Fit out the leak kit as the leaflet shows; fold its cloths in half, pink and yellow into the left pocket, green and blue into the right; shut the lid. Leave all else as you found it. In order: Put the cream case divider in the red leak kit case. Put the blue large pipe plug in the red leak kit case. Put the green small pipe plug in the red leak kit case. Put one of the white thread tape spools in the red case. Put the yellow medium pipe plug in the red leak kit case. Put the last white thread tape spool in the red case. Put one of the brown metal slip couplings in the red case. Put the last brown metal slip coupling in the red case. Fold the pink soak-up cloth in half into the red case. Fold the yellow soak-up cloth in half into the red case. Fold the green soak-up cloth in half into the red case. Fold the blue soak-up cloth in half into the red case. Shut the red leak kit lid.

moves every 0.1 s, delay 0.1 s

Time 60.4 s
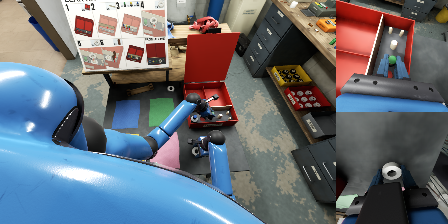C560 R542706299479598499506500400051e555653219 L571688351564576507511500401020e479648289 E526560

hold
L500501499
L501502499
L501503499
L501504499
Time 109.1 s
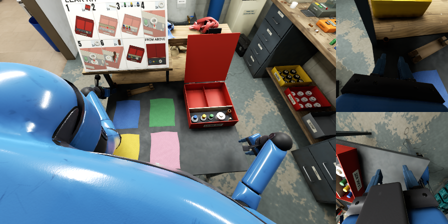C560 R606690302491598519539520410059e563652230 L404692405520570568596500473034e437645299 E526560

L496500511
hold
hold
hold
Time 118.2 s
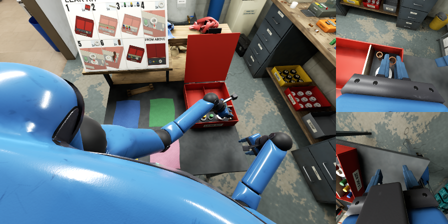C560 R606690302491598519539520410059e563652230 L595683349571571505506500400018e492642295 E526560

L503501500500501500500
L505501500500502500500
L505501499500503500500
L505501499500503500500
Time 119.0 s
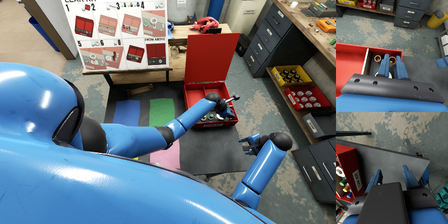C560 R606690302491598519539520410059e563652230 L599684348571571501500500400018e495640297 E526560

L505503499
L504502499500502500500
L503503499
L502503500
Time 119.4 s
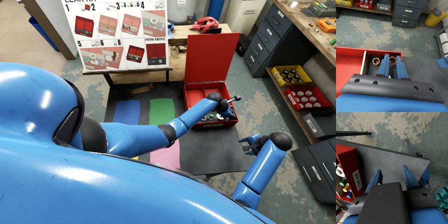C560 R606690302491598519539520410059e563652230 L601686348571571498497500400018e497638298 E526560

L501503500
L500503500
L499504500
L499504499
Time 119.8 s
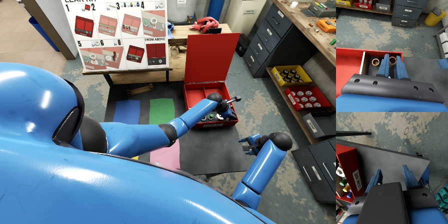C560 R606690302491598519539520410059e563652230 L601687348571571498496500400018e498637299 E526560

L500504500
L500504500
L500503500
L500504500
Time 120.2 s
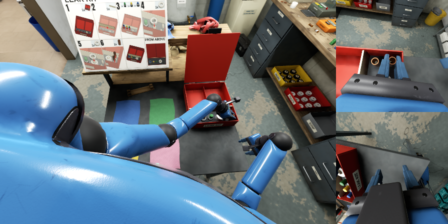C560 R606690302491598519539520410059e563652230 L601689348571571498496500400018e498637299 E526560

L500504500
L499504500
L499504500
L500505499
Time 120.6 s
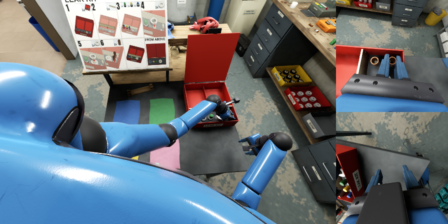C560 R606690302491598519539520410059e563652230 L601691348571571498496500400018e498637299 E526560

L500504500
L500504500
L499504500
L500504500
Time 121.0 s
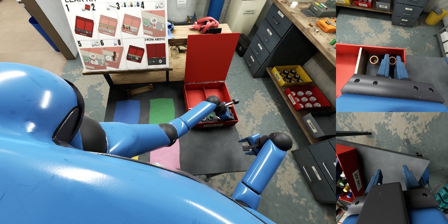C560 R606690302491598519539520410059e563652230 L601693348571571498496500400018e498637299 E526560

L500505500
L500500500500500500500
hold
hold
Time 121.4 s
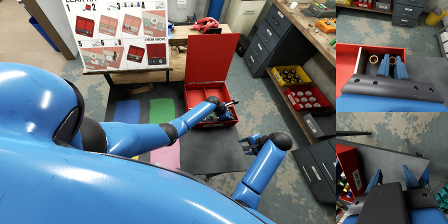C560 R606690302491598519539520410059e563652230 L601693348571570498496500400018e499637300 E526560

hold
hold
hold
L500500500500500500515
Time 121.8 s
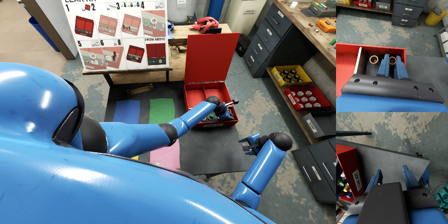C560 R606690302491598519539520410059e563652230 L601693348571570498496500400018e499637300 E526560

L500500500500501500506
hold
hold
L500496499
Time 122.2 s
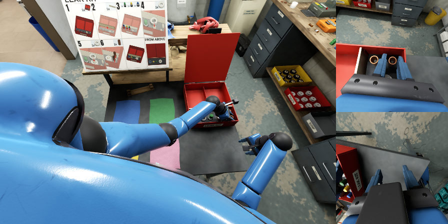C560 R606690302491598519539520410059e563652230 L601693348571570497496500400024e499637300 E526560

L500490499
L500481499
L500469499
L499469500
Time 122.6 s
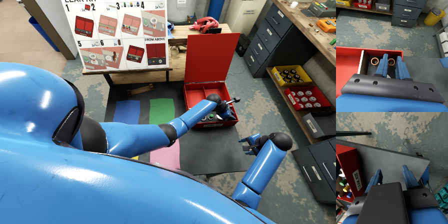C560 R606690302491598519539520410059e563652230 L601687347571570497496500400024e498638299 E526560

L500483500
hold
hold
hold
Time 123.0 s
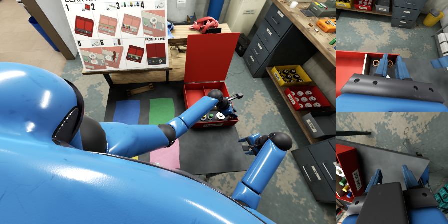C560 R606690302491598519539520410059e563652230 L601681347571571497496500400024e497638299 E526560

R499500499500497499500 L495498500503502501500
R497500499500494499500 L489495499507505502510
R494500498500491498500 L482492497510507503500
R493500497501488498500 L477490496513509505500
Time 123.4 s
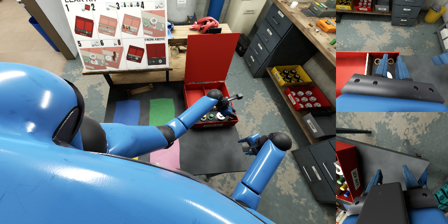C560 R605691302491598518545520413059e563652230 L598679347569572499491507401024e496639298 E526560

R492501497501487498500 L476490496514510505500
R492501497500488498500 L477491497513510505513
R491501498500488497500 L478494496513510505500
R491501498501488497500 L478496496514510505500
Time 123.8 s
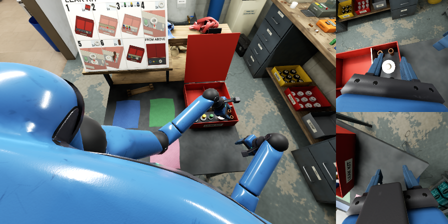C560 R601691300491598517561519423059e561653228 L587675346564577504475526407047e490643293 E526560

R490501497501488498500 L478498496513511505500
R489501497500487498500 L477499496512511506500
R490500498500487498500 L476501496511512506500
R490500498500488498492 L477501495510513507500
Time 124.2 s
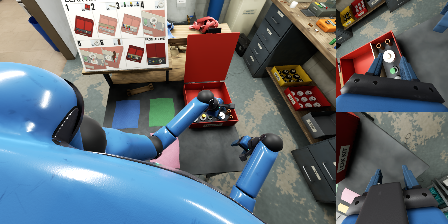C560 R597691299492598516576517437059e559653225 L577674344559580510458541419047e484647289 E526560

R489501498501488497500 L477501495509513507500
R489502497501488497500 L476501495509513507500
R489501497500488498500 L475501495509513507500
R489500497500487498500 L475501494510513507500
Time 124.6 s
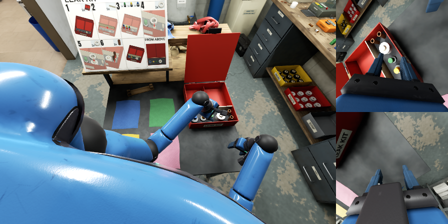C560 R592692298493599516587514452053e557653223 L567675342552585510438546436047e479649285 E526560

R488500497500487498500 L475502494510513507500
R487500498500488498500 L476503495509513507500
R487500498500488498500 L476503495509513507500
R487500497500488499500 L476502495510512508500
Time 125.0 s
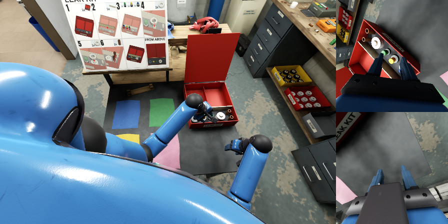C560 R587692297493599514595511470051e555653220 L556676339546588513423547457047e474651281 E526560

R487500496500487499500 L476502494510512508500
R486500496500487498500 L476502493509513507500
R485501497499488498500 L476502494509513507500
R485501497499488498500 L476502494510513507500
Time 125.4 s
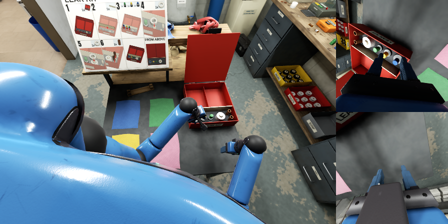C560 R581692295493599513599508489051e554653217 L545677337539590519411542481047e468652276 E526560

R485500497500487499500 L476503493509514507500
R484499497500487499500 L476503492506514507500
R484500497500488498500 L476503491504515507500
R484501497500488498500 L475504491503516507500
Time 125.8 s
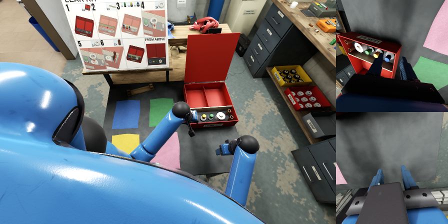C560 R574692294494599511600505508051e553653215 L534678333534592522406534505047e461653270 E526560

R484500497500488499500 L474505490503515507500
R484499497500487499500 L473505489502515507500
R483500498500487498500 L474505488502516508500
R483501498500488498500 L475506488503516508500
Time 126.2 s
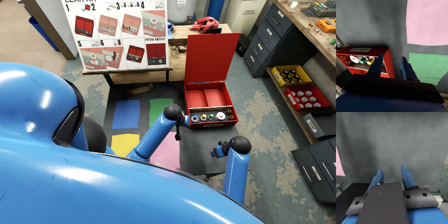C560 R567693293494599510596503527051e553653212 L523680329529594518407523529047e456653264 E526560

R483501498499488498500 L475506488503516507500
R483501499499487498500 L475506488502516507500
R482500500500487499500 L475506488502516508500
R482500500500488499500 L475507488502515508500
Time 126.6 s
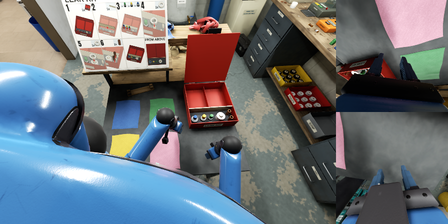C560 R559693292496600508589500545051e554653211 L511683324522596515416511552047e450652258 E526560

R481500500500488499500 L476507488502515507500
R481501501499488499500 L477507488503516507500
R480501501499487499500 L478506488503516507500
R480501500499487499500 L479506489502516507500
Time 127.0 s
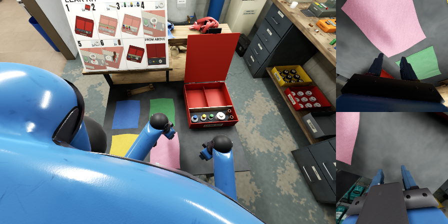C560 R551693293497600506579499561051e555653211 L501686318515598515430500572047e445651250 E526560

R478501500499488499500 L479506489502516508500
R477500501499488500500 L480506489502515507500
R477500501499487500500 L483506488501516506500
R477501501499487499500 L484505488499517505500
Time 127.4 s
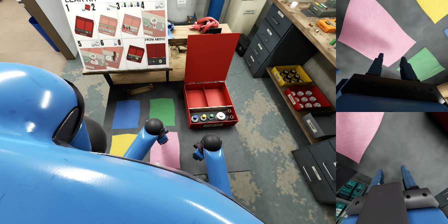C560 R541694293497600504566499575051e556653213 L492689313509599515450492586047e440648243 E526560

R476501501499488499500 L485505489498517503500
R475501501499488500500 L485505489497517503500
R474500501499487500500 L486505489497517503500
R474500501499487499500 L487506489497517503500
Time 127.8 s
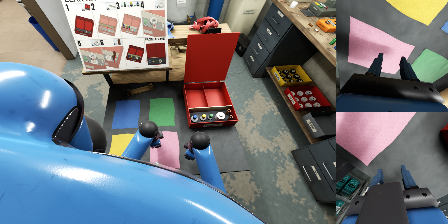C560 R530694293498600502550499587051e556653217 L485691308506599509475492597047e439646237 E526560

R473500500499488499500 L487506490497517504500
R472500500499488500500 L487505490497517504500
R471500501499487500500 L488505489497517503500
R472500501499488499500 L489505490497516503500
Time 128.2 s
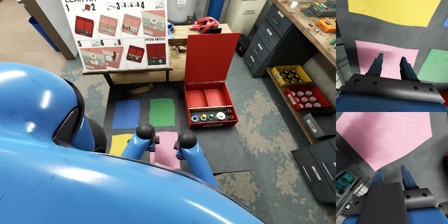C560 R518694294499600501532499595051e553653223 L479694304503600504501496600047e439645233 E526560

R478500501499491500500 L491504492498512503500
R485500501499493500500 L494503494498508502500
R492500501 L498502497499505501500
R498500500
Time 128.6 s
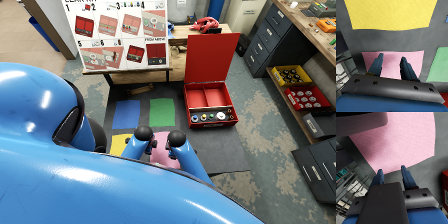C560 R510694294501600499519500598051e550653228 L476695300500600500518500598047e439643230 E526560

hold
L500499500
R501500501 L500500500500499500500
R503501506500497500500 L504502501500497500500
